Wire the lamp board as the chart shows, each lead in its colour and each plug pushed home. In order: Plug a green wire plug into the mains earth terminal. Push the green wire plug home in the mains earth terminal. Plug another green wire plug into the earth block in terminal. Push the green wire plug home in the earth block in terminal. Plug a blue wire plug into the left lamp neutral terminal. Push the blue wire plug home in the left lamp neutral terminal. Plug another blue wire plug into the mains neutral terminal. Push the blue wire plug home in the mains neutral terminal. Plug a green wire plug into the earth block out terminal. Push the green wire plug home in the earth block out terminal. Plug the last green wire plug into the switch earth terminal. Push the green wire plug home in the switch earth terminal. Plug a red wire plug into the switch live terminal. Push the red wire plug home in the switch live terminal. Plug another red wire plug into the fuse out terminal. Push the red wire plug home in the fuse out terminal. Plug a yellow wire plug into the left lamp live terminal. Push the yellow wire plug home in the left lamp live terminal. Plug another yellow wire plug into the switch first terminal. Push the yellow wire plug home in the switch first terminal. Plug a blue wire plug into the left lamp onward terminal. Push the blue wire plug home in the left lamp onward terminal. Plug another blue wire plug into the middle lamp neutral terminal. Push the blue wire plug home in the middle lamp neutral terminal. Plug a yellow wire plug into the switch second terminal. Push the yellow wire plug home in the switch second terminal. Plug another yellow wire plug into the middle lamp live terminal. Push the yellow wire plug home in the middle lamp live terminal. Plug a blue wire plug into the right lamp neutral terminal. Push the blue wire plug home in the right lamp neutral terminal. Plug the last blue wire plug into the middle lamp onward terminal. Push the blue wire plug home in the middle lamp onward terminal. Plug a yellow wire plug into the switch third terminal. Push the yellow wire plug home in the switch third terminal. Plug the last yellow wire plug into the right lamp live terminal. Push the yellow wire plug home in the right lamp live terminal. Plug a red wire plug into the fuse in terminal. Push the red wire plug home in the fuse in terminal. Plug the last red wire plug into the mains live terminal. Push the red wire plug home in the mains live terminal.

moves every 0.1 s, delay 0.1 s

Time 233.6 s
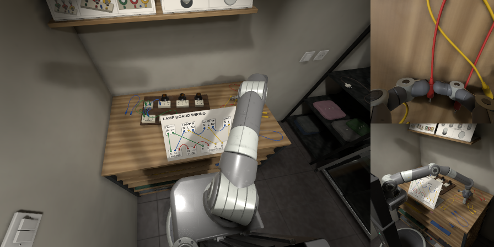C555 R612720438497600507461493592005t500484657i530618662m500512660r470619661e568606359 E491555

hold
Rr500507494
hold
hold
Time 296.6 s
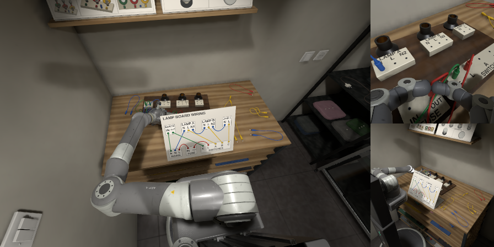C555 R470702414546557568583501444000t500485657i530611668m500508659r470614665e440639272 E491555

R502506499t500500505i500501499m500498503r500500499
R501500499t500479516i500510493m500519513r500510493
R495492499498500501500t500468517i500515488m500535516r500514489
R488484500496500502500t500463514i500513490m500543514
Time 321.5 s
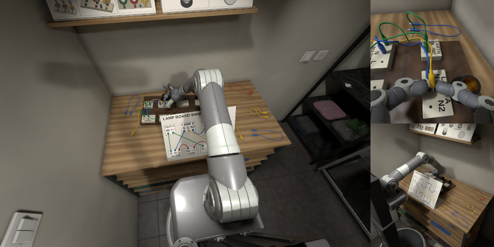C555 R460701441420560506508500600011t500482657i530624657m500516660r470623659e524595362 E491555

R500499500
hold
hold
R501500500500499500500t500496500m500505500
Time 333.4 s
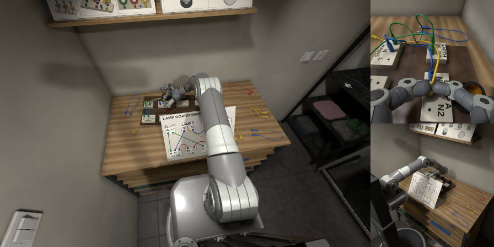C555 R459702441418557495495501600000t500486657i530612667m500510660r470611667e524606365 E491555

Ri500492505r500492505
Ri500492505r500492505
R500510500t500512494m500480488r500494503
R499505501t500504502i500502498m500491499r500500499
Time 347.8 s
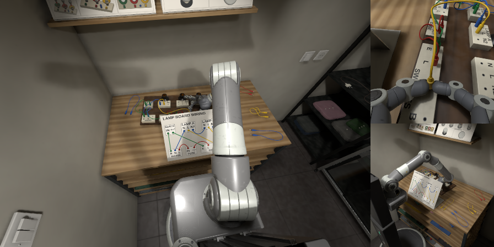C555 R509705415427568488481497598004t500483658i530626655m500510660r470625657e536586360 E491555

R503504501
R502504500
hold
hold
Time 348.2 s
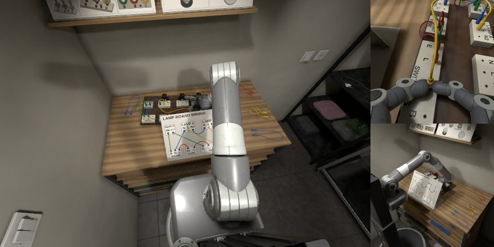C555 R510706416428568488481497598004t500483658i530626655m500510660r470625657e536587360 E491555

hold
Rt500506497m500490494
R501501500t500502499m500496498r500501500
Rt500499500m500501500
Rt500498500m500502500
R501500500t500496500m500504500
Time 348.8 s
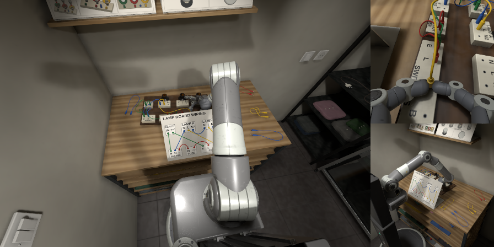C555 R510706415428568488481498598005t500482658i530626655m500511660r470625656e536587360 E491555

Rt500497500m500503500
Rt500499500m500504500
Rt500501500i500499501r500499501
R500499500500500501500t500502500
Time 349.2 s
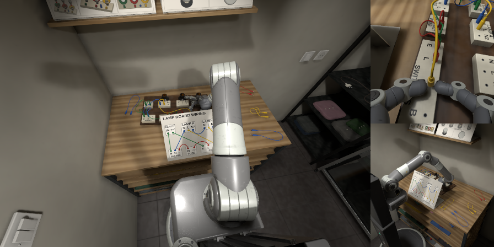C555 R510706415428568488481497598012t500480658i530626655m500515660r470625656e536587360 E491555

R498494500500500504500
R496489500499500508500
R496487499498499509500
R497490499498499508500
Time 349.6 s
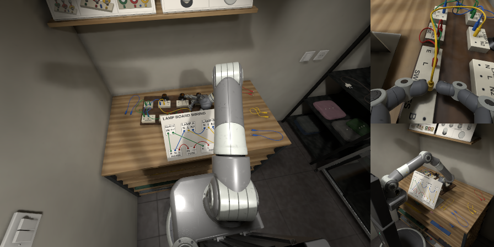C555 R509702415423562487481497598011t500481658i530625656m500516660r470625657e539587360 E491555

R498494500499500505500
hold
hold
hold
Rt500505500m500495500
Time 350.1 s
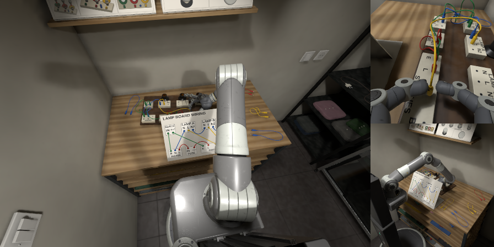C555 R508700415419558486481497598011t500481658i530625656m500516660r470625657e542588360 E491555

hold
Rt500505500m500495500
Rt500504500m500495500
Rt500504500m500495500
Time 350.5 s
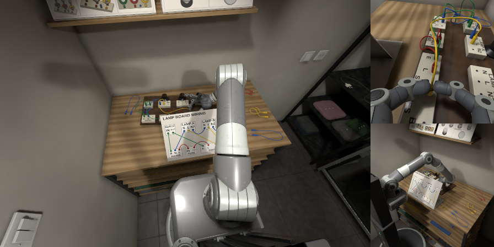C555 R508700415419558486481497598002t500486658i530625656m500511660r470625657e542589360 E491555

Rt500501499i500499502m500496498
Rt500507496i500496504m500489493r500496503
Rt500511493i500493506m500482489r500493506
R500502500t500512493i500493506m500481488r500492507
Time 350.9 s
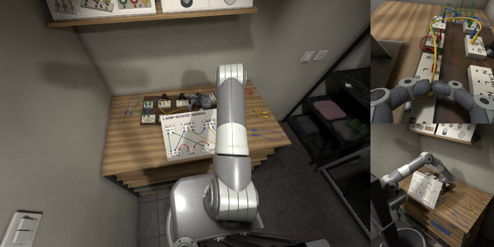C555 R508700415419558486481497598000t500486658i530622659m500509660r470621660e542588360 E491555

R500504500t500513492i500492506m500479487r500492506
R500506500i500492506r500492506e497505502
R500507500i500492506r500492506
R500509500t500514491i500492505m500479486r500492505
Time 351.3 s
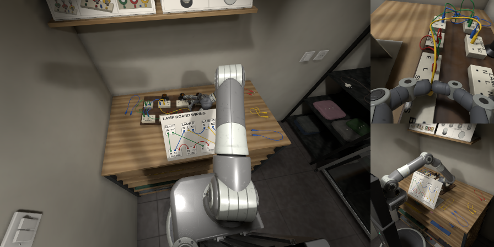C555 R508701416419558486481497598000t500486658i530612667m500509660r470612667e541590361 E491555

R500510499i500492505r500493505
R500509500i500492505r500497502
R500511501i500492505r500497502
R500512501i500492504m500480487r500501499
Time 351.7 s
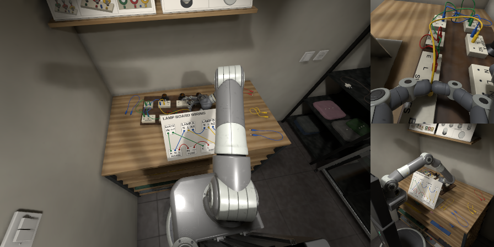C555 R508702416419557486481497598000t500487658i530604672m500509660r470607671e541591362 E491555

R501512500
hold
R501512500i500496501
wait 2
R501506500t500511494i500503499m500484490r500505497
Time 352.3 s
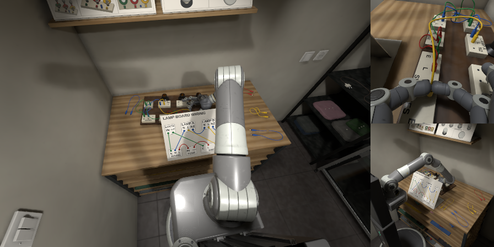C555 R508702416419557487482496598000t500487658i530594676m500508659r470604673e541591362 E491555

R502500500t500500498i500515493m500497496r500515489
R509494502t500488501i500519490m500513500r500518487
R517488504t500485500i500521487m500519501r500512490
R523479504500500497500t500484501i500516489m500520502r500508494
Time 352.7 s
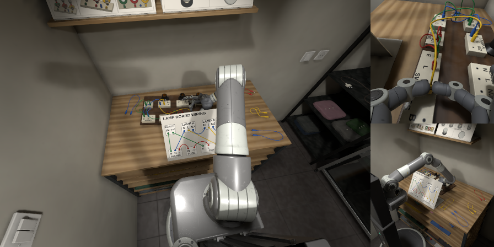C555 R511700416420558486481497598008t500482658i530609669m500513658r470615665e542589360 E491555

R525473503501500494500t500490500i500512490m500511501r500505496
R525464505501500489500t500496500i500507494
R524458506500500482500i500504496r500505496e478461484
R517458505499499474500r500505495e460459481
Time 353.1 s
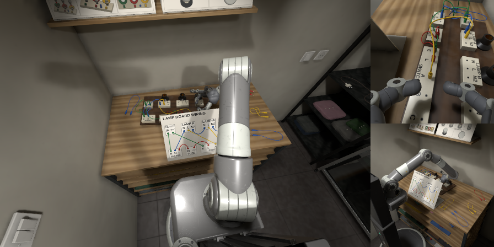C555 R522687418428568488482498598034t500470658i530622660m500528660r470620661e543580357 E491555

R508461503498498469500
R493461503498496469500i500504496r500504496
R479461505500494474500
R460472505502491482500
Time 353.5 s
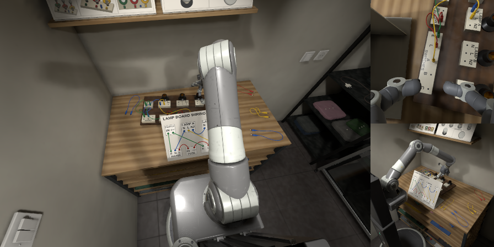C555 R523670420463591485480508598034t500470658i530621660m500528660r470620661e524564347 E491555

R445485504503487490500
R438495505504484493500r500505496e464503490
R437500505505484494500e464507491
R437503503506483494500
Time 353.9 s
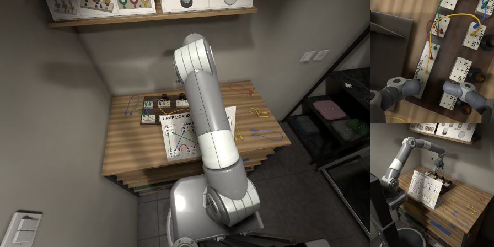C555 R500664422480597485462507592034t500470658i530622660m500528660r470623659e508561340 E491555

R439505502507482494500r500501499
R440505503508481494500
R440506503508481495500
R440507503509481496500
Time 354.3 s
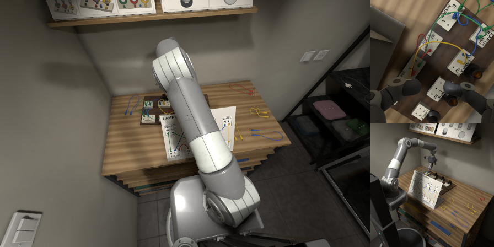C555 R470666423494600493436502576034t500470658i530622660m500528660r470625656e491566336 E491555

R442508502510480496500e470512489
R442508501510480497500e471513488
R440508502510481498500
R441507503510482499500
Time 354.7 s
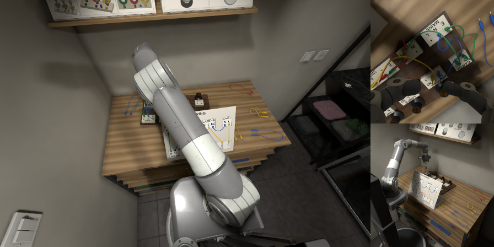C555 R447669424499600504418497557034t500470658i530622660m500528660r470625656e481570333 E491555

R442509503511482499500
R443513502510482500500
R446519501509483501500
R452529502509485501500
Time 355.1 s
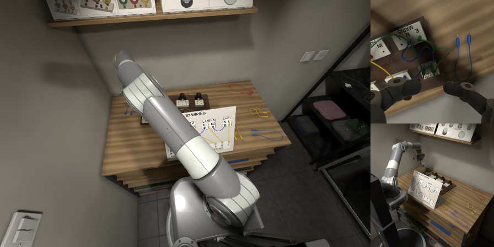C555 R422674425498598518405492531034t500470658i530622660m500528660r470625656e472579330 E491555

R457538503509486502500
R464545503508487503500
R471547502506489503500
R482542501504493502500
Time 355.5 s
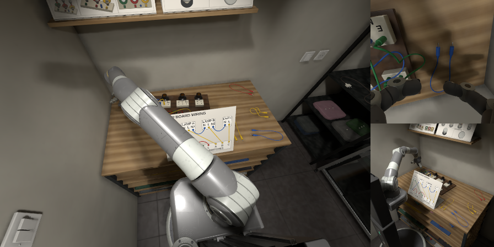C555 R403692426491596528401488510034t500470658i530622660m500528660r470625656e465593330 E491555

R491534502
R497519501501499501500
hold
hold
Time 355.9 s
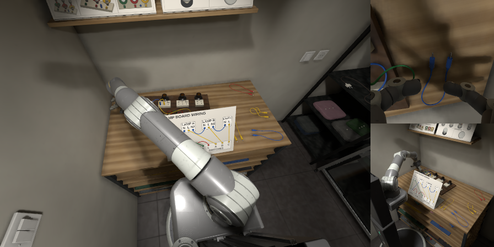C555 R399704426489595529401487505034t500470658i530622660m500528660r470625656e464604332 E491555

hold
hold
R501501501
hold
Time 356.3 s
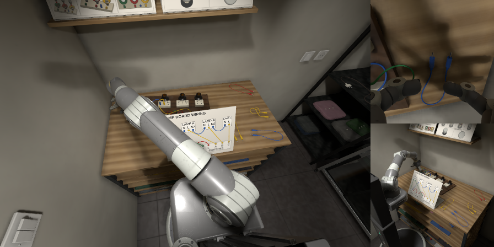C555 R399703426489595530401487505034t500470658i530622660m500528660r470625656e464603332 E491555

hold
hold
R498511502t500505500i500503497m500495500
R496523503
R496529504501501500500
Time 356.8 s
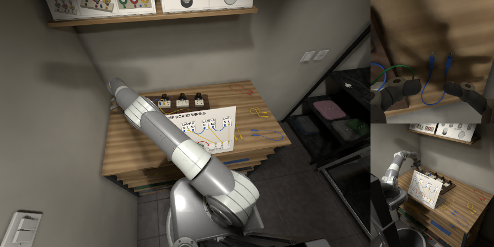C555 R399707427489595530401487505031t500472658i530622660m500526660r470625656e463609334 E491555

R496528503501501501500t500503500m500495500
R498524501t500502500
R499519501t500503500
R499510500t500499500r500499501
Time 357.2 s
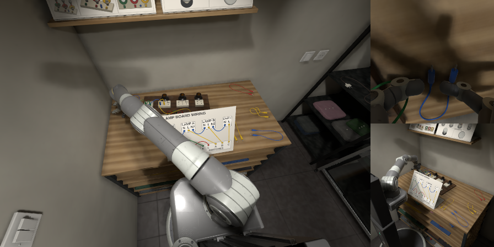C555 R398717428489595530401486506023t500475658i530621660m500521660r470625656e464618335 E491555

R500505499t500501499i500502498m500495498r500497503
Rt500503498i500498502m500491496r500493506
R499505498t500505498i500494505m500489495r500492507
Rt500506499i500492506m500491496r500492507
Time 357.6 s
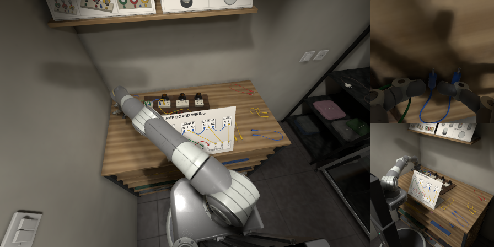C555 R397719428489595531401486506015t500478656i530620661m500516658r470623659e464620335 E491555

Rt500509498i500493505m500489495r500492506
Rt500510497i500494504m500487494r500492506
Rt500511496i500494504m500486493r500493505
Rt500511496i500493504m500485493r500494504
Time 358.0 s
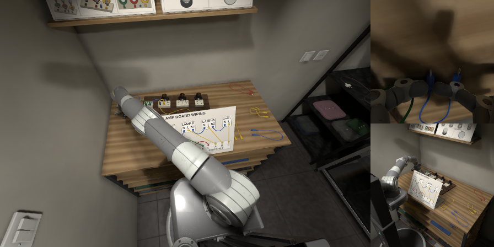C555 R397719428489595531401486506006t500482655i530611668m500511656r470613667e464620335 E491555

Rt500512495i500493504m500484492r500497502
R500504500t500512495r500498501
Rt500513495i500493504m500483491r500497501
hold
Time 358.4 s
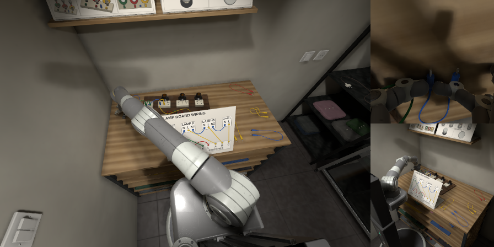C555 R397719428488594531401486506005t500482656i530606671m500511658r470607670e464620335 E491555

R500503500i500493504m500484491r500496502
R500493499t500511495m500485492r500493503
R500483496t500510495m500486493r500493504
R500476489t500509496i500496502m500488494r500494503e490470488
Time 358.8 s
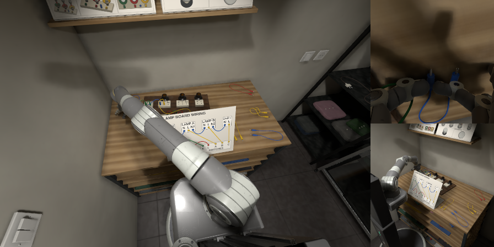C555 R397718428488595530401485506004t500483658i530602673m500511659r470602673e464618334 E491555

R501477481499501499500t500505498i500497501m500492497r500494503e490465483
R503485469498501499500m500494497r500497501e491458480
R505493460498501500500i500497501r500497501e491456477
R507497452497501500500i500497501m500494497r500499500e492459473
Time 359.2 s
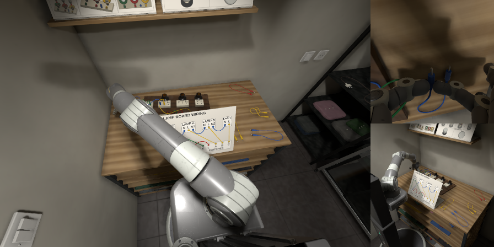C555 R398709419488595529401486507004t500484658i530597675m500511660r470595676e461602328 E491555

R508497450496501500500t500504498
R510500451496502500500t500505497i500499500m500493496r500501499
R512503453496502499500m500492496
R513504455496501499500t500506496m500491495r500501500
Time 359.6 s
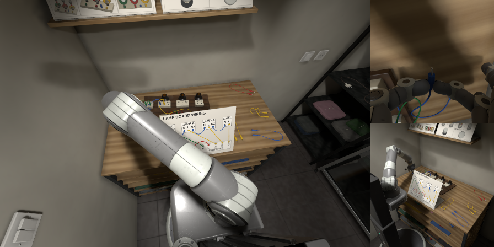C555 R401709398488596525402485509004t500484658i530594676m500511660r470594676e459584317 E491555

R514505455496501500500t500507496m500490494
R515505456497501500500t500506497m500491495
R516505460497501499500t500504498m500494497r500499500
R512511467m500493496
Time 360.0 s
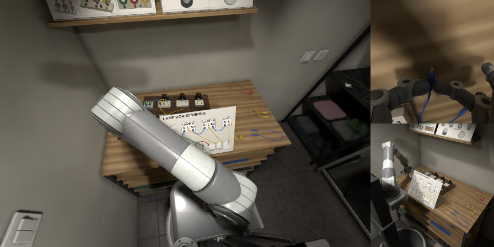C555 R408711378488597521402485511004t500484658i530595676m500511660r470595676e460573309 E491555

R509517477t500505497m500492496
R505519485499501500500m500493496
R502517490499501500500t500504498m500494497r500501500
R501510495i500502500r500502499
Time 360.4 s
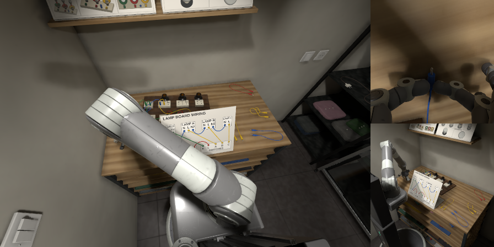C555 R412718366489597520402486513004t500484658i530595676m500511660r470594676e459573306 E491555

hold
Rt500505497i500499501m500492496r500501500
R500504498m500491495
Rt500506497m500490495r500499501
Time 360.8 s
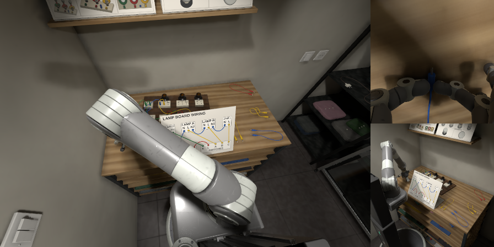C555 R412719366488597520402485513004t500484658i530598675m500512660r470596675e459573306 E491555

Rt500507496i500497501m500489494
Rm500488493
hold
hold
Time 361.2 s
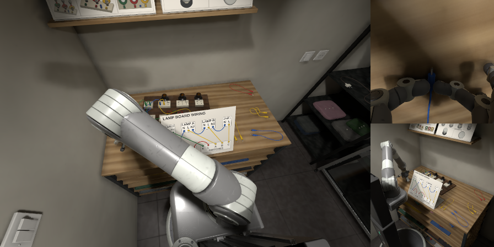C555 R412719366488597519402485513004t500484658i530597675m500511660r470595676e459573306 E491555

hold
hold
hold
hold
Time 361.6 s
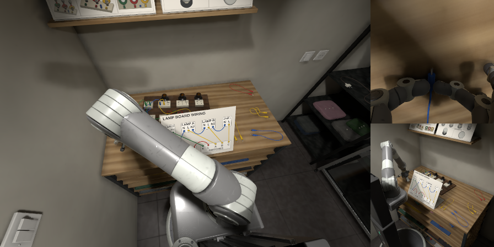C555 R412719366488597519402485513004t500484658i530597675m500511660r470595676e459573306 E491555

R501504499
Rt500505497i500498501m500492496
Rt500501499i500499500m500498499
Rt500499500i500499500m500501500
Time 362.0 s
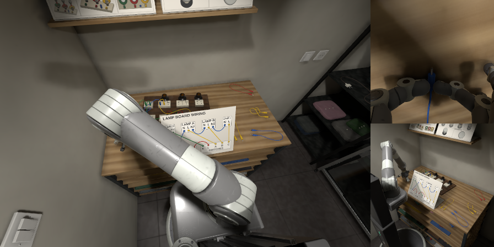C555 R412719366488597519402485513004t500484658i530598675m500512660r470595676e459573307 E491555

Rt500497500i500499500m500502500
Rt500495500i500499501m500504500
Rt500493501i500501500m500507500r500504498
Rt500493501i500513493m500507500r500516491
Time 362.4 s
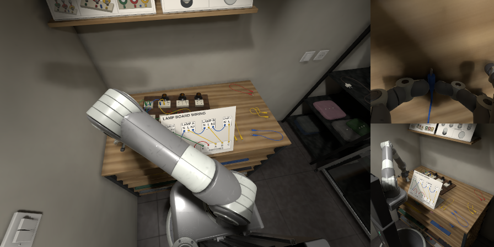C555 R412719366488597519402485513011t500481657i530600674m500516660r470596676e459573307 E491555

Rt500493501i500514492m500504500r500520488
Rt500494502i500523484r500519488
Rt500494502i500516488r500515489
Rt500494503r500510492
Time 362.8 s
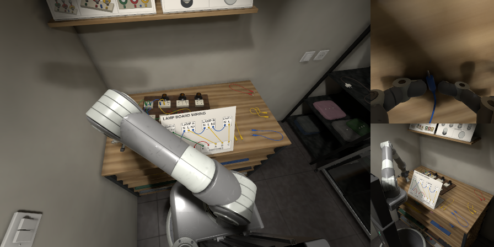C555 R412719366489597519402486513018t500478656i530618663m500520660r470616664e459573306 E491555

Rr500506495
R501498500t500495504r500504497
R502489500497499498500e503495499
R501480501494503498500t500497503e503492497
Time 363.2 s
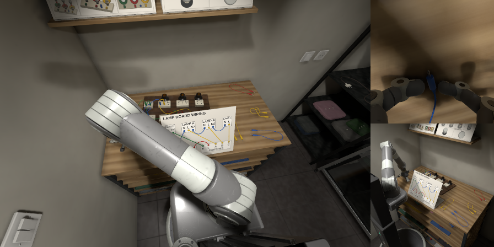C555 R412718365489598518402487513022t500475658i530624657m500520660r470625657e459573306 E491555

R499478502495518499500t500503500e497496488
R499483501495532499500t500505498e490503481
R499488500495541499500e486509479
R500490501496545500500
